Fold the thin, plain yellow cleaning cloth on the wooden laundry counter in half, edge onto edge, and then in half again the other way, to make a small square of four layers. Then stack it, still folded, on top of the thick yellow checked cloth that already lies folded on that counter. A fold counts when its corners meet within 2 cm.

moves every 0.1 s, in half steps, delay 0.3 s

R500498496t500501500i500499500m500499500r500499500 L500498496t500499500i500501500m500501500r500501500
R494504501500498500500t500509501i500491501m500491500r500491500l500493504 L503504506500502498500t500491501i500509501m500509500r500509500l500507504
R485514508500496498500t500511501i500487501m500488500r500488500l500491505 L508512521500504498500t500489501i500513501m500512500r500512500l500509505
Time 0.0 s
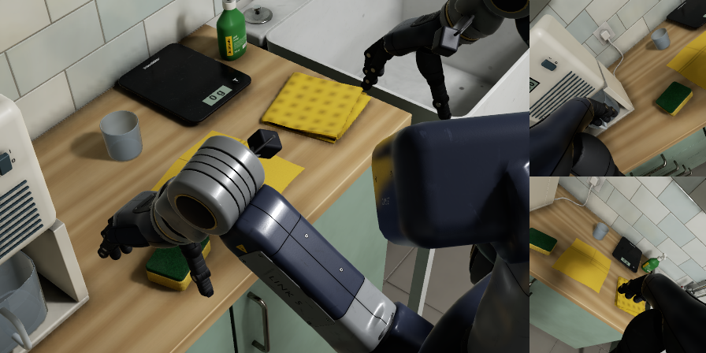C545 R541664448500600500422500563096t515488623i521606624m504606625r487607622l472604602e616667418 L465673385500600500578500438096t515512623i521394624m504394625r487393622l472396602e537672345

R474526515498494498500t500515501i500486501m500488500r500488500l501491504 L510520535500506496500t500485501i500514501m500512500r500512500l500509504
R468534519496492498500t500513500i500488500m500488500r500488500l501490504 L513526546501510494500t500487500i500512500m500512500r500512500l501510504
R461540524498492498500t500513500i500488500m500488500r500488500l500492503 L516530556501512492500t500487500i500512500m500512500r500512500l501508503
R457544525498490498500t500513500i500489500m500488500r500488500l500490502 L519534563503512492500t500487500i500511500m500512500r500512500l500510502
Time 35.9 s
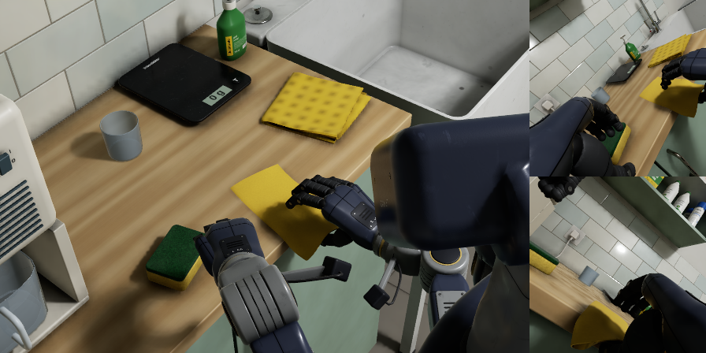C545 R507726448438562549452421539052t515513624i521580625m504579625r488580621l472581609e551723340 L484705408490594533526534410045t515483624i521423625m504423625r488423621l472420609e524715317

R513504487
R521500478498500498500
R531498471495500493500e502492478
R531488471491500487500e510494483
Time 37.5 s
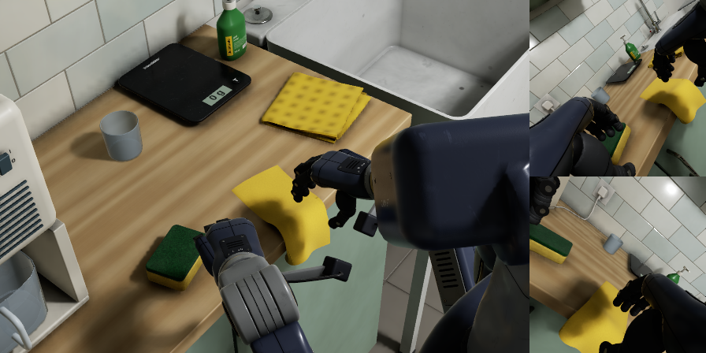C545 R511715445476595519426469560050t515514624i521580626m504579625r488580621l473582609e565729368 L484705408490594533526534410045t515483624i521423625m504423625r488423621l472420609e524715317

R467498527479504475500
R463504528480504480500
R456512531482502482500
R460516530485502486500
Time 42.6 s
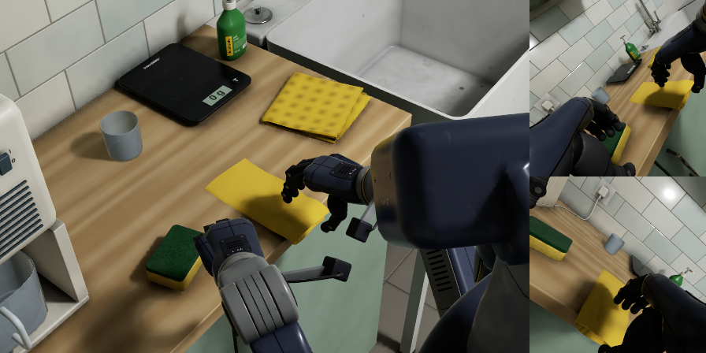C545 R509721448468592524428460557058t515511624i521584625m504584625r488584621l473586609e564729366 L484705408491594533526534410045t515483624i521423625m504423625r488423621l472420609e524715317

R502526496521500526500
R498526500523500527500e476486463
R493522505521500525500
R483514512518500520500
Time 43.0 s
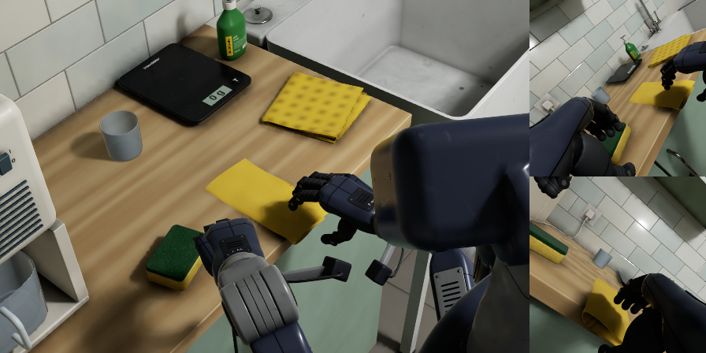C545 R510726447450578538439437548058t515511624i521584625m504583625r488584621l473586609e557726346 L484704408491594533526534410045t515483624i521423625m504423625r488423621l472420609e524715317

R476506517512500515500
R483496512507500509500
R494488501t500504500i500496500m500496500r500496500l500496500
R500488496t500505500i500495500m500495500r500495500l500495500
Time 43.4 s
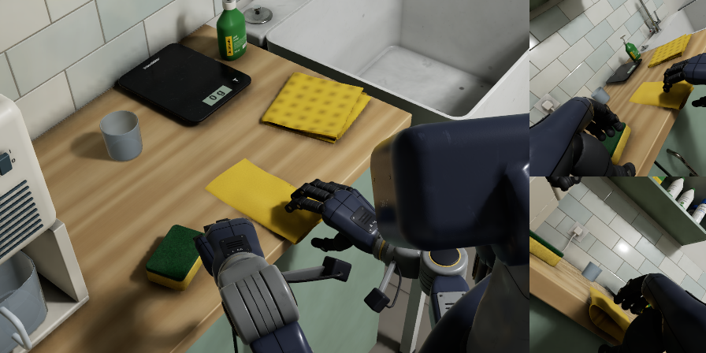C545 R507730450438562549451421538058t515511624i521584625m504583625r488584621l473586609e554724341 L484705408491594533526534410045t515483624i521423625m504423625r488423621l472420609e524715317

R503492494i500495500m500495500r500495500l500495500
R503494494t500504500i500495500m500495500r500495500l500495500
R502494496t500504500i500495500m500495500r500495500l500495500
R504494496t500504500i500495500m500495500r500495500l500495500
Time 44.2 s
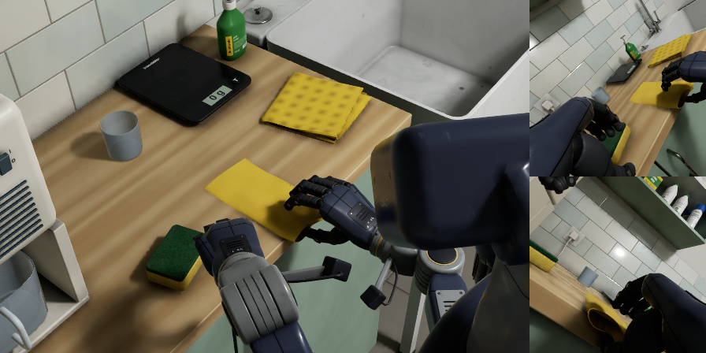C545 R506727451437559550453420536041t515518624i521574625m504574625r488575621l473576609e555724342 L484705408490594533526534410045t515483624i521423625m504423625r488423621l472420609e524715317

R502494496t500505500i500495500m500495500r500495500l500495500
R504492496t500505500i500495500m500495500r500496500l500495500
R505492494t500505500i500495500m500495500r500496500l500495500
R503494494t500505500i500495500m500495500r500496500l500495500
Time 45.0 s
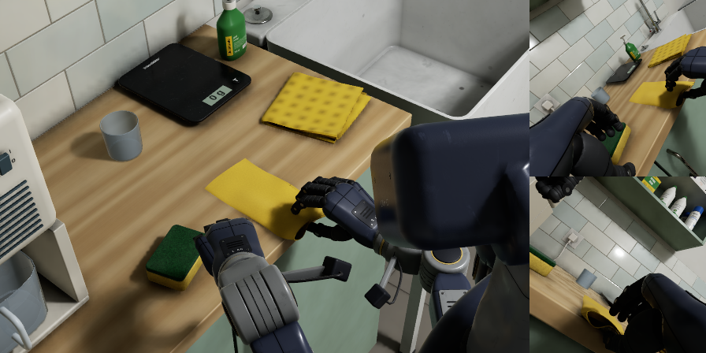C545 R507725449437559550453420536019t515528625i521562625m504562625r488564621l472563609e554724341 L484705408490594533526534410045t515483624i521423625m504423625r488423621l472420609e524715317

R502498496t500505500i500495500m500495500r500495500l500495500
R503502494t500505500i500495500m500495500r500495500l500494500
R503504494t500505500i500494500m500495500r500495500l500494500
R502502496t500506500i500494500m500494500r500495500l501494500
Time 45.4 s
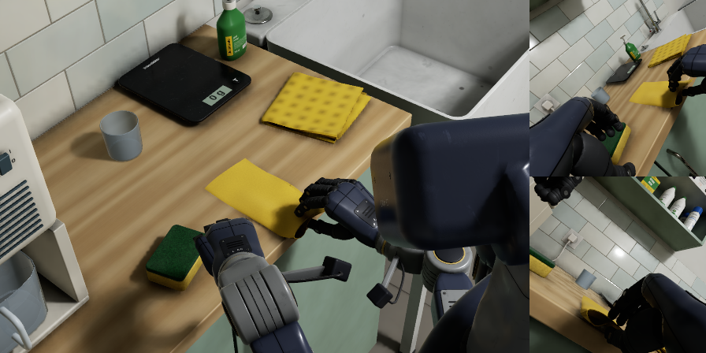C545 R508724449437559550453420537007t515534625i521556626m504556626r488559621l472557609e554724341 L484705408490594533526534410045t515483624i521423625m504423625r488423621l472420609e524715317

R502500496t500507499i500493498m500494499r500495500
Rt500507499i500496499m500498499r500494500
Rt502523491i498487495m501493495r500495500
Rt504539480i497478490m501488493
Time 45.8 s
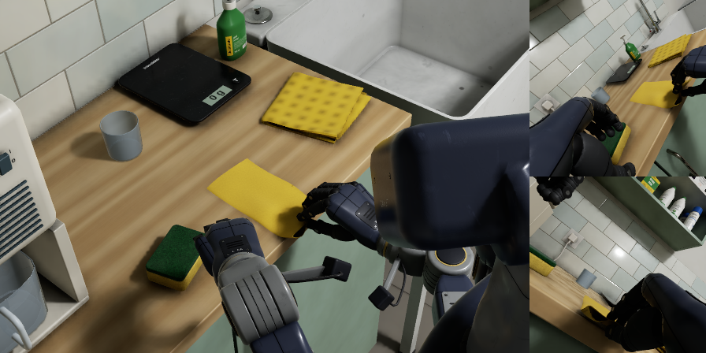C545 R508725448437559550453420536001t515536626i521552626m504551627r488553622l472550610e554723340 L484705408491594533526534410045t515483624i521423625m504423625r488423621l472420609e524715317

Rt507549469i497471485m501484491
hold
hold
Ri497473485
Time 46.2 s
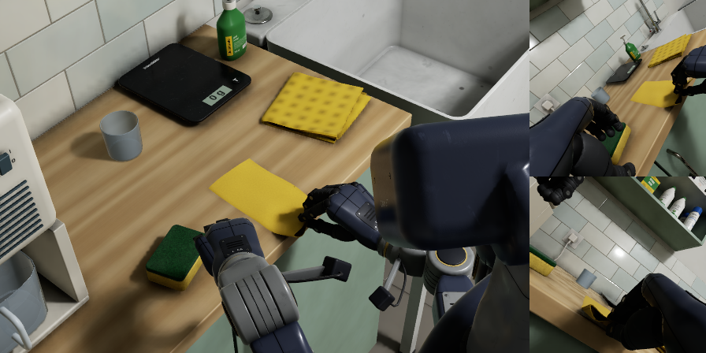C545 R509725448437559550453420536000t515538625i521551626m503551626r488548622l473549609e554723340 L484705408491594533526534410045t515483624i521423625m504423625r488423621l472420609e524715317

hold
R498496500
R493484505496502496500
R485468512493502491500
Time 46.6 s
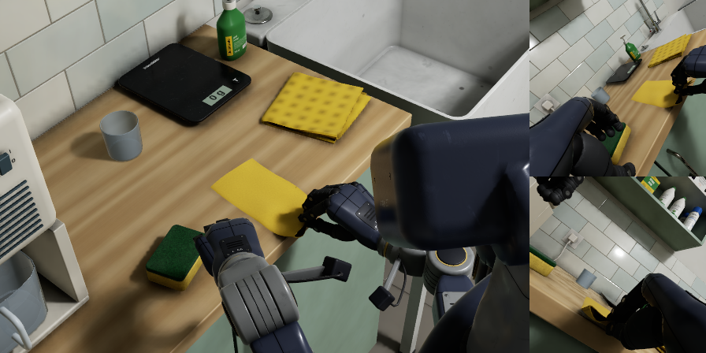C545 R509725448437559550453420536000t516539625i521551626m505551626r488547622l473549609e554723340 L484705408490594533526534410045t515483624i521423625m504423625r488423621l472420609e524715317

R475456521491500489500
R469452529489500487500
R462454534486502482500
R460460536484502480500
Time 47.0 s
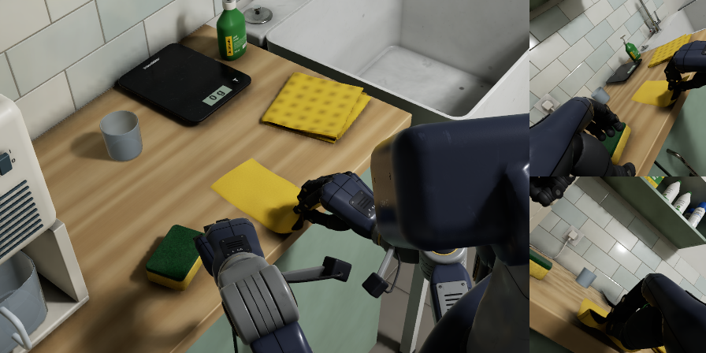C545 R506721451440564548450423540000t516539625i521551626m505551626r488547622l473549609e556724342 L484705408490594533526534410045t515483624i521423625m504423625r488423621l472420609e524715317

R457470540484500480500
R455482541484500480500
R455494539482500478500
R458506536481500476500t506546471
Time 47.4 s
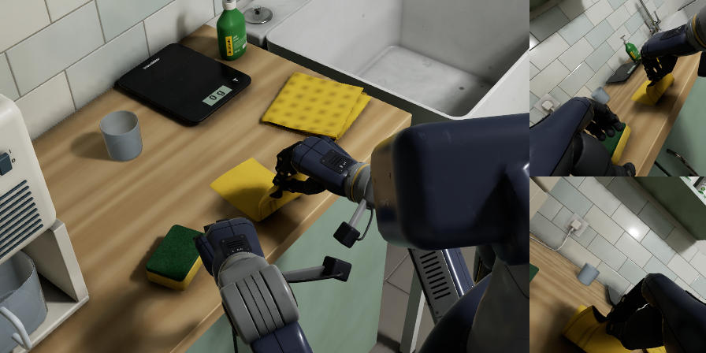C545 R498712459450577540440436548000t516540625i522551626m505551626r488547622l473549609e563729362 L484705408490594533526534410045t515483624i521423625m504423625r488423621l472420609e524715317

R462514534479502474500e498464606
R464520532481502476500e491460596
R464526532482500478500
R464530530484500480500
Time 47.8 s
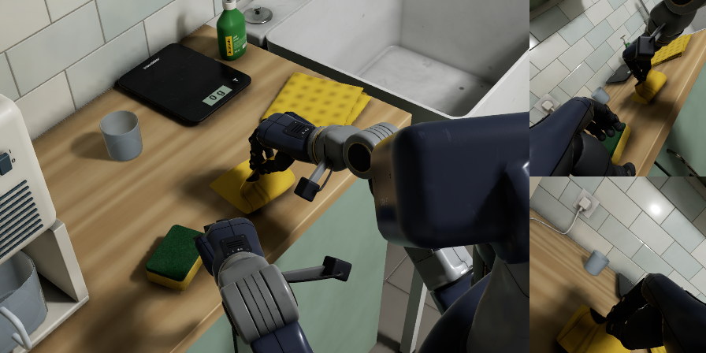C545 R489713468465589528430455555000t516540625i522552626m505552627r488547622l473549609e567725389 L484705408490594533526534410045t515483624i521423625m504423625r488423621l472420609e524715317

R471528525490500485500
R480524518493500489500
R489512507
hold
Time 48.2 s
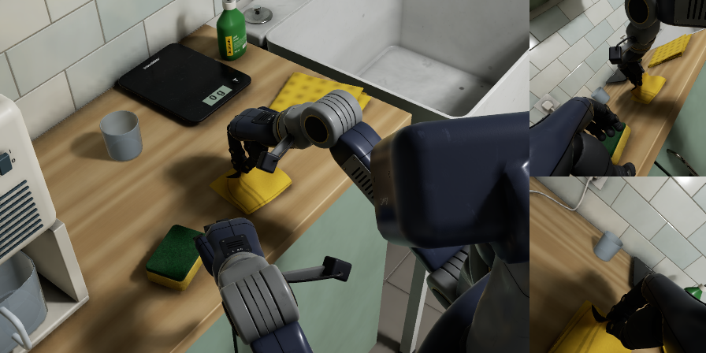C545 R481720475481597516424475561000t516541625i522552626m505552627r488548622l473549609e563717407 L484705408490594533526534410045t515483624i521423625m504423625r488423621l472420609e524715317

hold
hold
hold
R498498500t505541475i497475487m500486492r500501500l499502500
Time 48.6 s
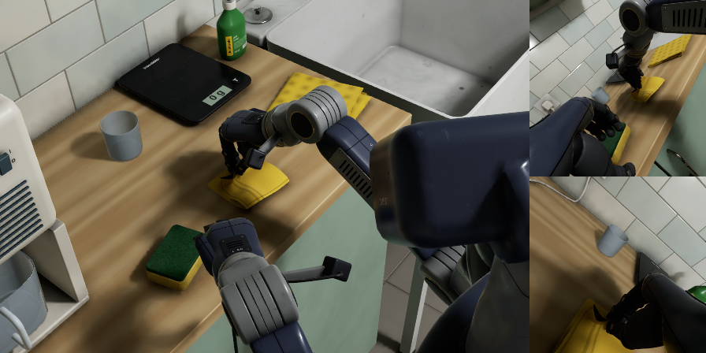C545 R479722476484598513423479561000t516541625i522552626m505552627r488548622l473549609e561714411 L484705408490594533526534410045t515483624i521423625m504423625r488423621l472420609e524715317

R496498502t502521489i499492496m499498496r499509500l498508501
R496496502t500495499i499508499m499512500r500516500l498516501
R496496500t499485500i500515500m500513499r500517500l500516500
R496496500t499483501i499516499m500514499
R496498502i500511499m500508499r500506500l501506499
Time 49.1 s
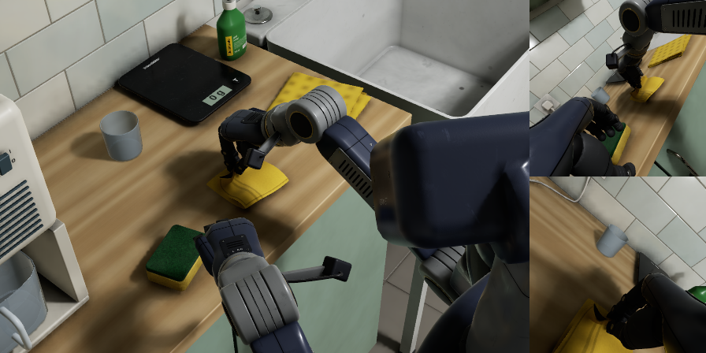C545 R479722477484598514424479561000t516541624i521553626m504553627r487550622l472551610e561714411 L484705408490594533526534410045t515483624i521423625m504423625r488423621l472420609e524715317

R496496502t500495500i500503499m500503499l501504499
R496496500t501500500i500499500
R496496500t500501500m500499500
R494496503t500501500l500501500
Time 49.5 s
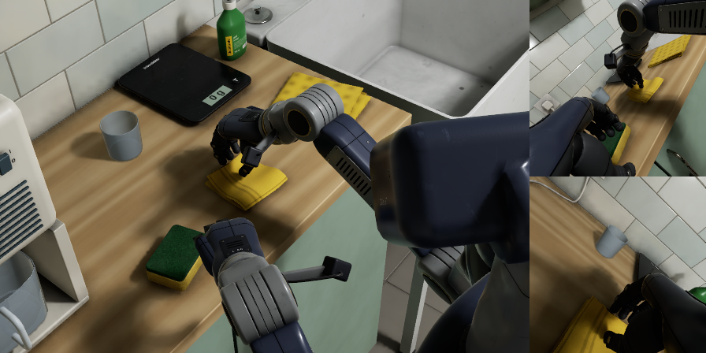C545 R478722478484598513424479561027t515526624i521569625m504568625r487567622l472567610e560713412 L484705408490594533526534410045t515483624i521423625m504423625r488423621l472420609e524715317

R480494516i500499500
R469486525498502498500t500496500i500504500m500505500r500505500l500505500
R478466518491502491500t500488500i500511500m500512500r500512500l500510500
R500450500482504484500i500511500
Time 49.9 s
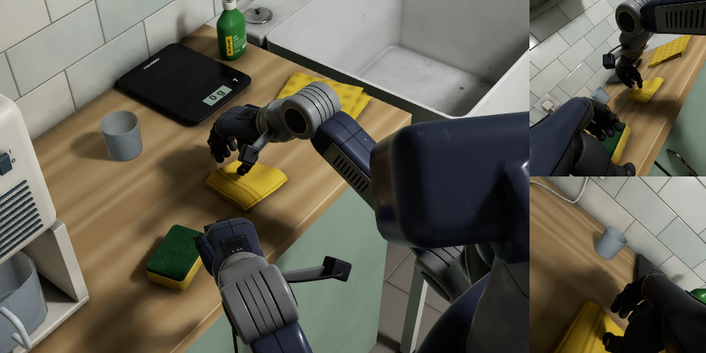C545 R477722479484598514423479561027t515526624i521568625m504568625r487567622l473569609e559712413 L484705408490594533526534410045t515483624i521423625m504423625r488423621l472420609e524715317

R527464477478506479500t500492500l500507500
R545488455476504477500l500504500
R556500450477504475500
R554504452478504477500e511492507
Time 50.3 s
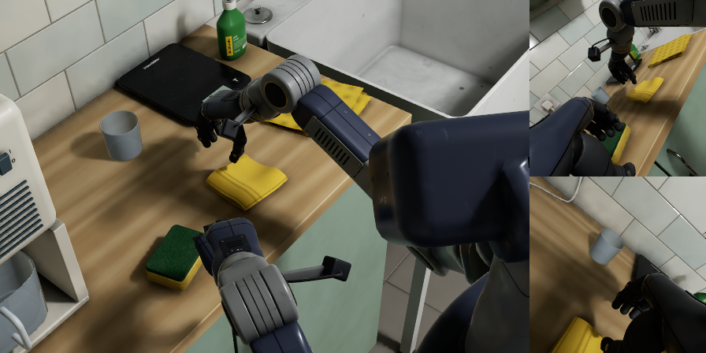C545 R473716482491599506424489564045t515517624i521577625m504577625r487577622l472578609e553704422 L484705408491594533526534410045t515483624i521423625m504423625r488423621l472420609e524715317

R538516464485504486500
R523526478493502493500
R509518489
hold
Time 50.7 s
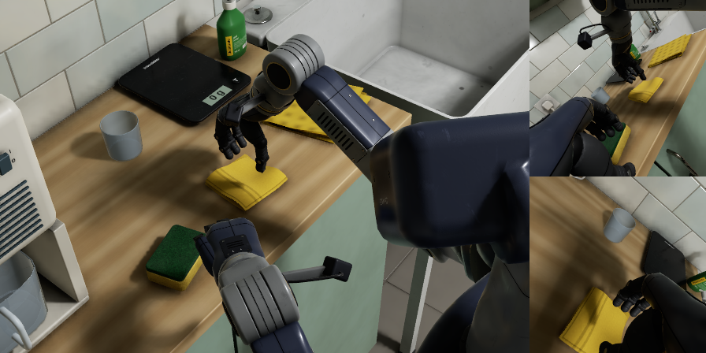C545 R485715472508599489426513566050t515514624i521579625m504580625r487579622l472582609e555701424 L484704408490594533526534410045t515483624i521423625m504423625r488423621l472420609e524715317

R500498496
hold
R500500496
R499510494500504500500
R495522489500508500500
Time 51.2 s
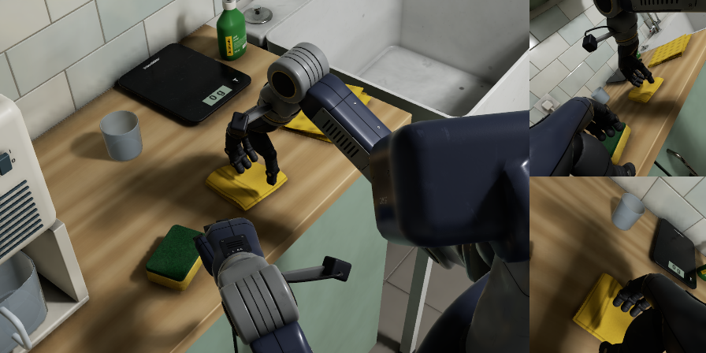C545 R488718469511598486427518566050t515514624i521579625m504580625r487579622l472582609e556703422 L484705408491594533526534410045t515483624i521423625m504423625r488423621l472420609e524715317

R495526489502508500500
R497522492
R498518496500502500500
R500514496
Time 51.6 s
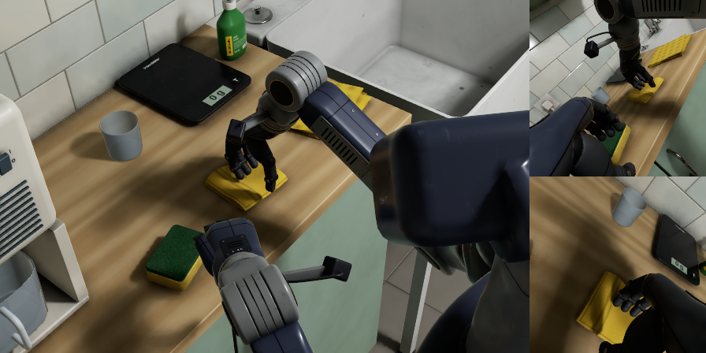C545 R487722468510598485430518569050t515514624i521579625m504580625r487579622l472582609e556705421 L484705408490594533526534410045t515483624i521423625m504423625r488423621l472420609e524715317

R500512496
R500510496498500500500m500501501
R500508496r500501499
R503506494i500502501m500502502
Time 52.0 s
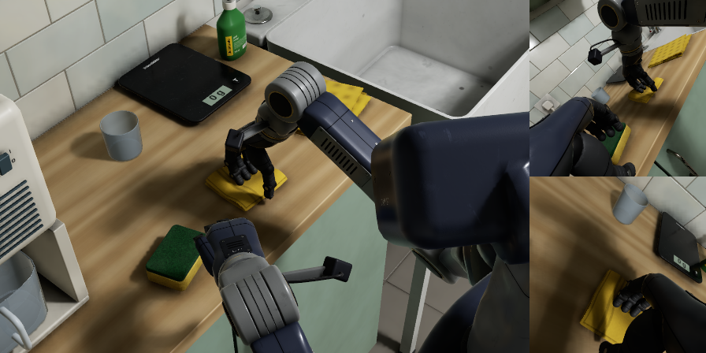C545 R487724468509599486431516570049t515514624i521578625m504579624r487579622l472582609e557707419 L484704408490594533526534410045t515483624i521423625m504423625r488423621l472420609e524715317

R509506491i500503501
R516506486498498498500r500501500
R526506479496496498500
R535506472496494498500
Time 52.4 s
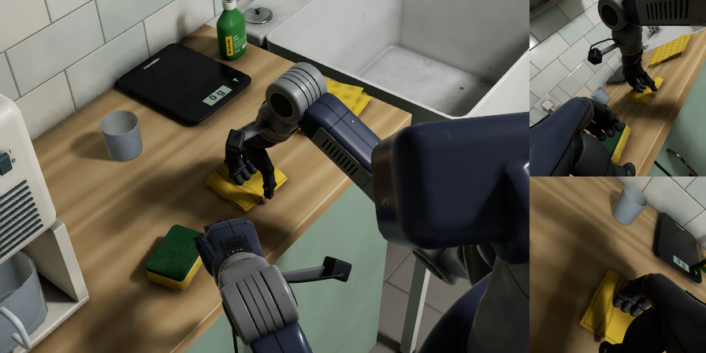C545 R487724468508599487431515570050t515514624i521578625m504579625r487580621l472582609e557707419 L484705408490594533526534410045t515483624i521423625m504423625r488423621l472420609e524715317

R544506467496494498500
R550506463496494498500i500500499
R553506462496492498500i500499499
R553506462496492498500m500499501
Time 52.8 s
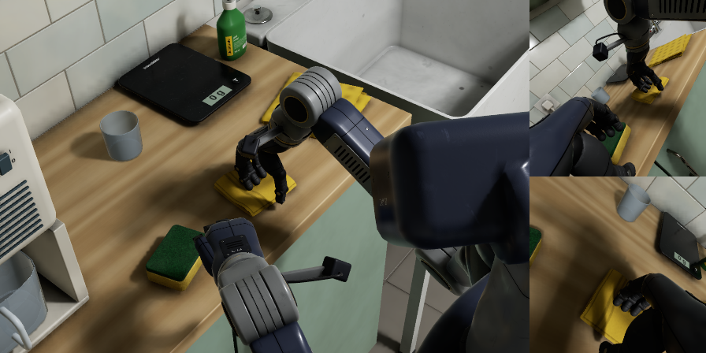C545 R492724463509599487428515568051t515514624i521581626m504580625r487580621l472582609e560710416 L484705408491594533526534410045t515483624i521423625m504423625r488423621l472420609e524715317

R546506465498494498500i500499500
R540506470498494498500
R531504477
R522504484496498496500
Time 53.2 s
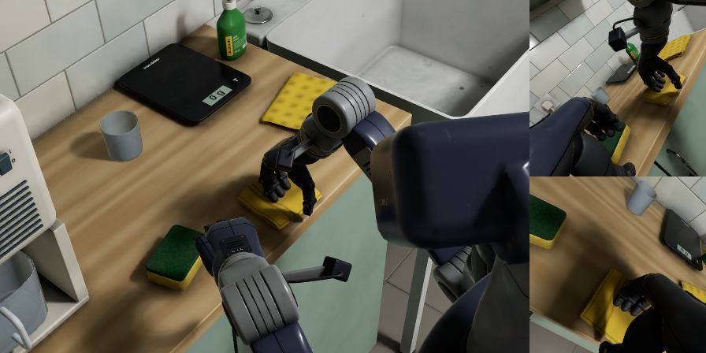C545 R503724456509599487425515564051t515514624i521580625m504580625r487580621l472582609e565715409 L484705408491594533526534410045t515483624i521423625m504423625r488423621l472420609e524715317

R511506489496498498500
hold
hold
hold
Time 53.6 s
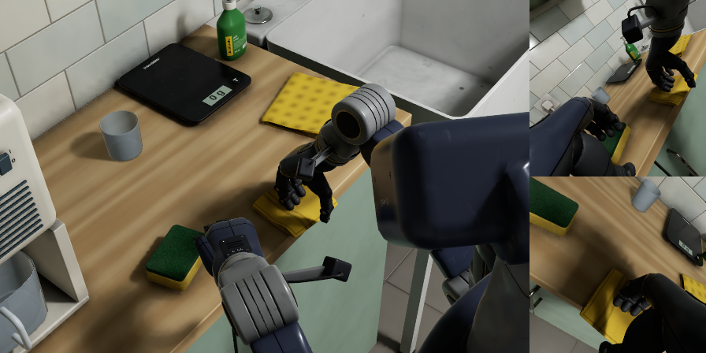C545 R508724453510599488423516562050t515514624i521579625m504580626r487580621l472582609e568718405 L484705408491594533526534410045t515483624i521423625m504423625r488423621l472420609e524715317

R502494496506500505500
R505490492511500511500
R509486491516500518500
R511482491522500523500m500500499
R513486489523500525500
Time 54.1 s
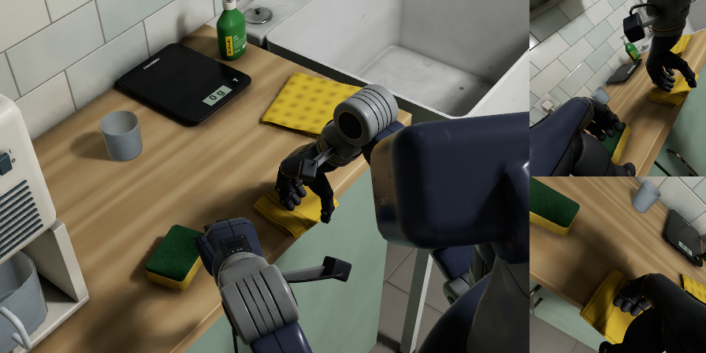C545 R508724452509599490423513562050t515514624i521579625m504579626r487580621l472582609e569719403 L484705408491594533526534410045t515483624i521423625m504423625r488423621l472420609e524715317

R517494488521500525500
R517506488521500525500
R513514487521500525500
R509518489521500526500
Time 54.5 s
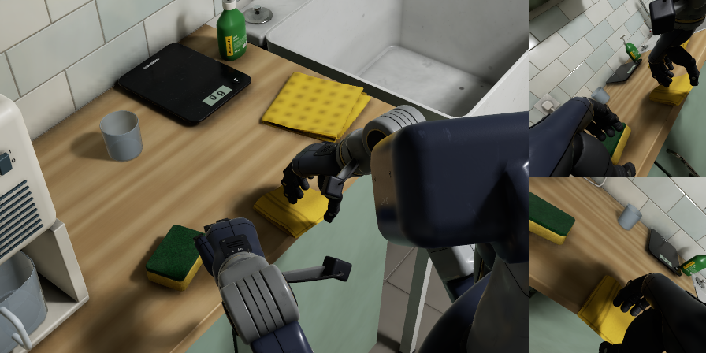C545 R510721452492600505422491562050t515514624i521579625m504579626r487580621l472582609e570724390 L484704408490594533526534410045t515483624i521423625m504423625r488423621l472420609e524715317

R509520491521500526500
R507520493521500525500
R505520494521500525500
R500520498521500526500
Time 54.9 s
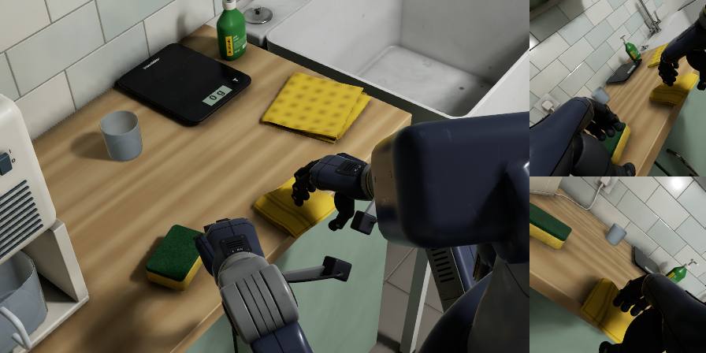C545 R512723450473594520427466559050t515514624i521579625m504579625r487580621l472582609e565729367 L484704408491594533526534410045t515483624i521423625m504423625r488423621l472420609e524715317

R498518500521500526500
R496514502521500525500
R491508505519500524500
R487502511518500520500
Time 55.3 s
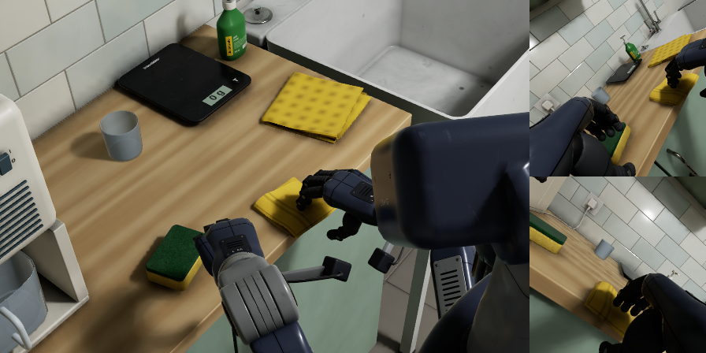C545 R512727450455582535436443552050t515514624i521579625m504579625r487580621l472582609e557726349 L484705408490594533526534410045t515483624i521423625m504423625r488423621l472420609e524715317

R483498512514500516500t500504500i500496500m500496500r500496500l500495500
R489496507507500509500t500505500i500495500m500495500r500495500l500494500
R498494498t500505500i500495500m500495500
R503492494t500504500i500495500m500495500r500495500l500494500
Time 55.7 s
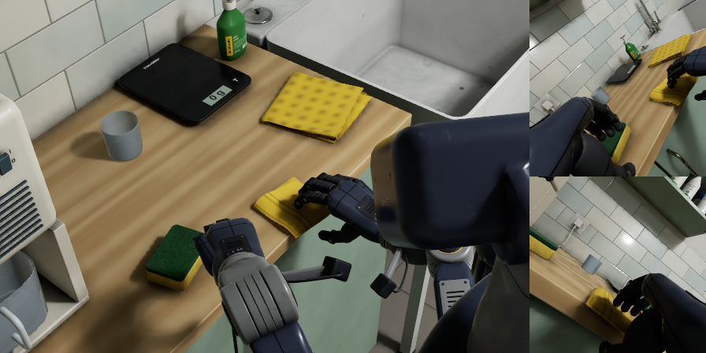C545 R510729452442567546448426542050t515514624i521579625m504579625r487580621l472582609e554725345 L484705408491594533526534410045t515483624i521423625m504423625r488423621l472420609e524715317

R503494494t500504500i500495500m500495500r500496500l500494500e490498497
R503494494t500504500i500496500m500495500r500496500
R503494494t500504500i500495500m500495500r500496500l500495500
R502494496t500504500i500496500m500495500r500496500l500495500
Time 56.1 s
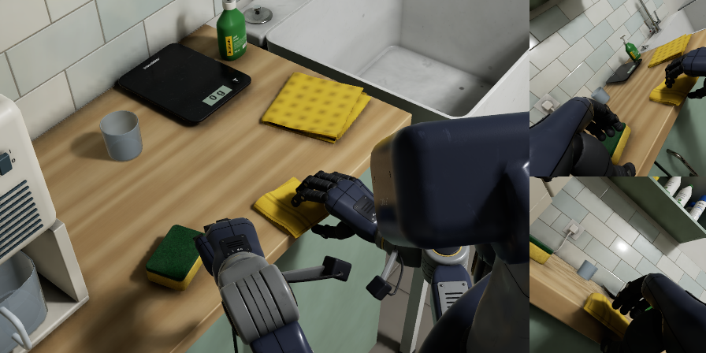C545 R509728453439563548451423540040t515519624i521574625m504574625r487575621l472575609e554725345 L484705408491594533526534410045t515483624i521423625m504423625r488423621l472420609e524715317

R502494496t500504500i500496500m500495500r500496500l500495500
R505492494t500505500i500495500m500495500r500496500l500495500
R505492494t500505500m500495500r500496500l500495500
R503494494502500500500t500505500i500495500m500495500r500496500l500495500
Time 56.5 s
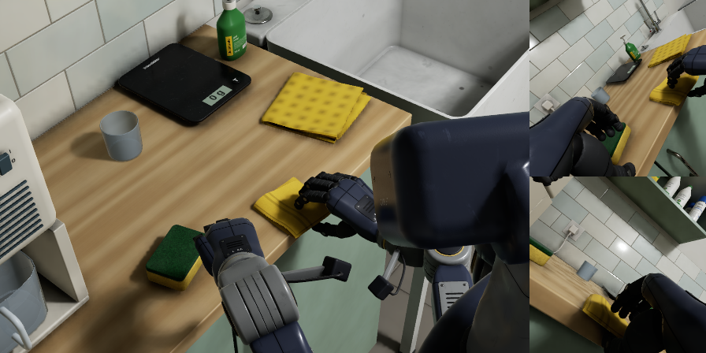C545 R509727453439563548451423540029t515524624i521568625m504568625r487570621l472568609e553725344 L484705408491594533526534410045t515483624i521423625m504423625r488423621l472420609e524715317

R502494496t500505500i500495500m500495500r500496500l500495500
R502494496t500505500i500495500m500495500r500496500l500495500
R505494494t500505500i500495500m500495500r500496500l500495500
R505498494t500505500i500495500m500494500r500496500l501495500
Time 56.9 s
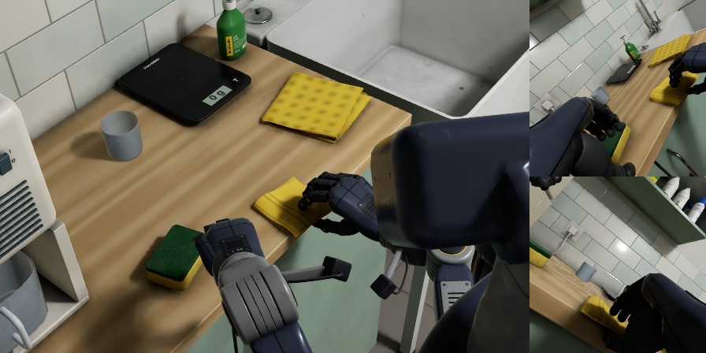C545 R510726452439563548451422539018t515529625i521563625m504561625r487565621l472562609e553724344 L484705408490594533526534410045t515483624i521423625m504423625r488423621l472420609e524715317

R502502496t500505500i500495500m500494500r500496500l501495500
R502504496t500505500i500495500m500494500r500496500l500495500
R503502494t500506499i500494499m500493499r500496500l500495500
Rt500507499i500494499m500493498r500496500l500496500
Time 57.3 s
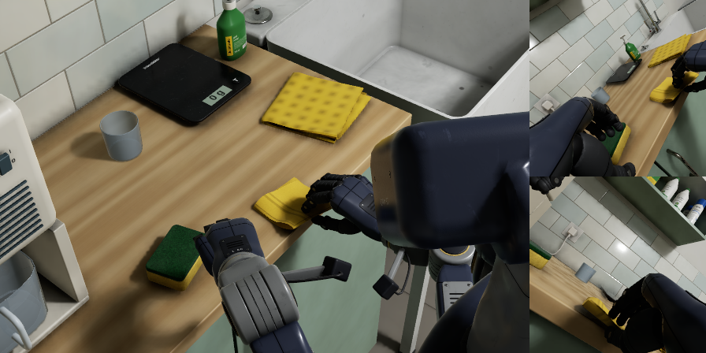C545 R511725451439563548451422539007t515535625i521557626m504556626r487560621l472556609e552724344 L484705408490594533526534410045t515483624i521423625m504423625r488423621l472420609e524715317

Rt500504499i500493499m500496498r500495500
R500500498r500495500
Rt501515495i499493497m501493497r500493500
Rt503534486i498485493m501489495
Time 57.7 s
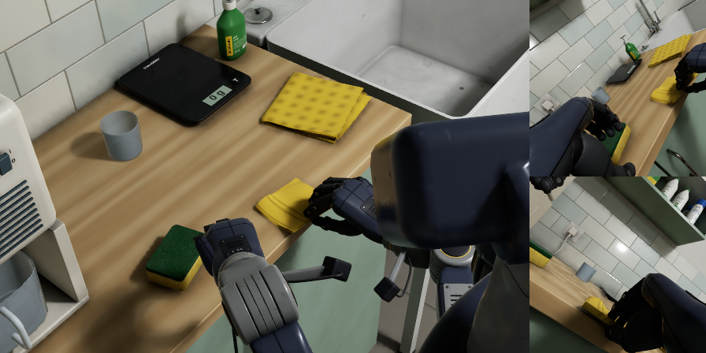C545 R511726451439563549451422539003t515535626i521554626m504552627r487555621l472550609e552724343 L484705408491594533526534410045t515483624i521423625m504423625r488423621l472420609e524715317

Rt506548474i498477488m502485492
Rt507551470i499475486m502484491
Ri500474486
Rt508549470i499471485m503484491
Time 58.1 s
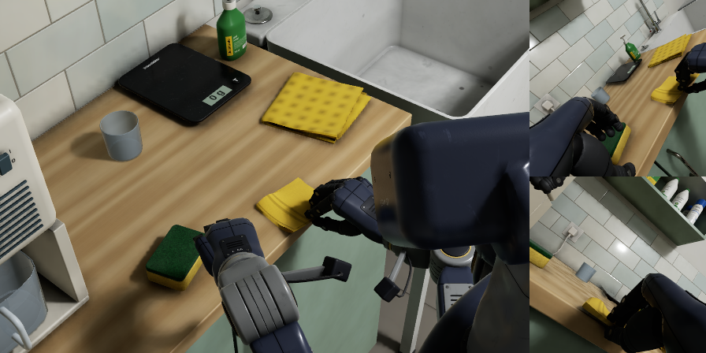C545 R511726451439563548451422539002t515534626i520551626m504551626r487549622l472549609e552724343 L484705408491594533526534410045t515483624i521423625m504423625r488423621l472420609e524715317

Ri498471485
hold
R500502498
R500500498m501482490
R500488498502500502500
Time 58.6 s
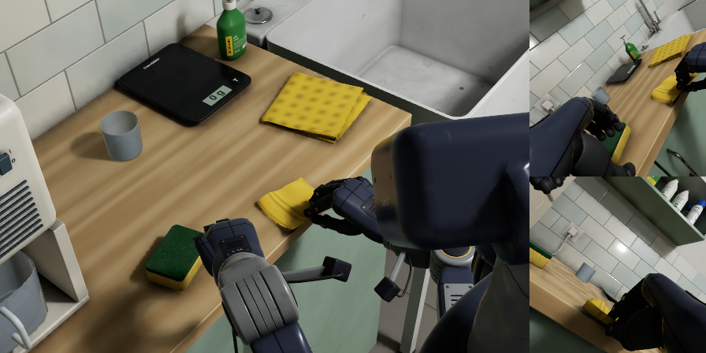C545 R511726451439563549451422539000t516538625i521554627m504551627r487549622l472549609e552724343 L484705408491594533526534410045t515483624i521423625m504423625r488423621l472420609e524715317

R500474496503500506500
R500456498505500509500
R502442500509500511500
R501436506509498511500
R501436512509496511500
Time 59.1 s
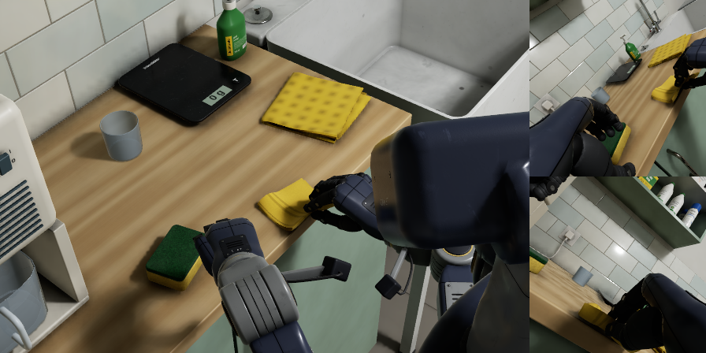C545 R511722451437560550453420538000t516538625i521554627m505551627r487548622l472549609e552724343 L484705408491594533526534410045t515483624i521423625m504423625r488423621l472420609e524715317

R500436520507492509500
R501442524505490509500
R502454522505492507500
R500466516504494504500
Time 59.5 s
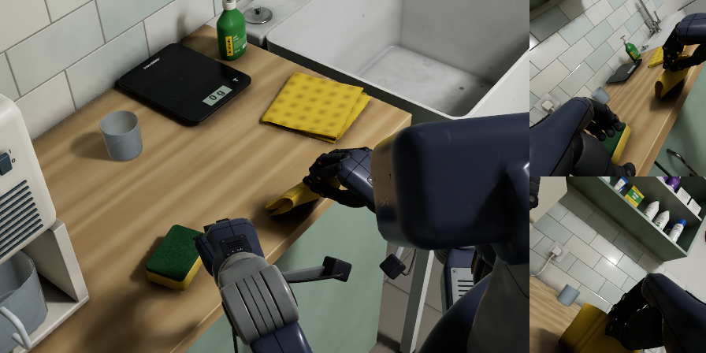C545 R511708454432552552459414532000t516538625i521554627m505551627r487548622l472549609e554726347 L484704408491594533526534410045t515483624i521423625m504423625r488423621l472420609e524715317

R499478506
R500492500502500502500
hold
hold
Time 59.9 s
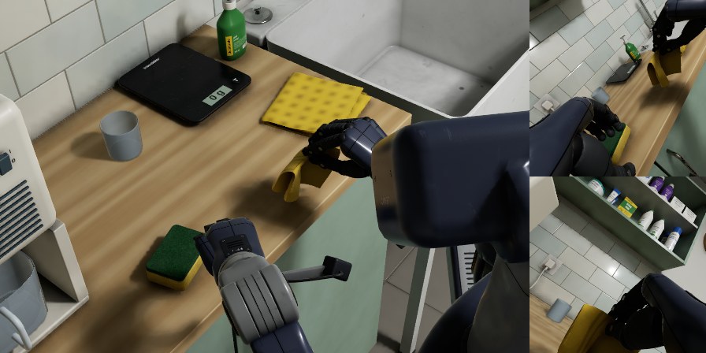C545 R511699459427548549461412527000t516538625i521554627m505551627r487548622l472549609e560728359 L484705408490594533526534410045t515483624i521423625m504423625r488423621l472420609e524715317

hold
hold
hold
R500500496
